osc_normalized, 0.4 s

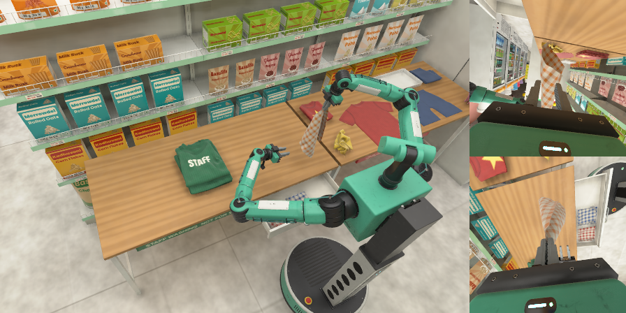R 606 -92 1260, 14 10 -99, -99 3 -13, 2. L 581 127 1016, 1 -97 -26, 100 1 0, 30. Base. Camera -305 938 2359, 56 -30 -77, -42 -90 4

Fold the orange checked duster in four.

[0.006, -0.004, -0.005, -0.001, 0.003, -0.305, 0.99, -0.019, -0.090, -0.015, -0.037, -0.001, -0.002, 0.46, 0.000, 0.000, 0.000]
